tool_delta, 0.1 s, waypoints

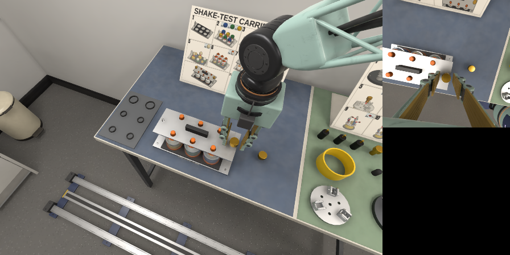R 136 563 292, -1 100 0, 95 1 -33, 44. Base. Camera 680, 0 86 52, 100 0 0

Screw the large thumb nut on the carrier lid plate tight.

R500500499500500483500 B500500500
